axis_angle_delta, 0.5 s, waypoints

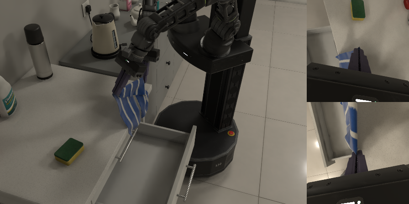R 505 233 985, 22 22 -95, 70 -71 0, 2. L 675 363 1077, 52 1 -85, 28 -94 17, 2. Camera 963 1243 1807, -34 -68 -65, -89 45 0

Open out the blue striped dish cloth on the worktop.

right position: 6.1 -6.9 -4.0; rotation: -0.26 0.34 -0.91 5.8; gripper: 0.0
left position: 9.7 -10.7 -9.6; rotation: 0.52 -0.46 -0.72 7.5; gripper: 0.0
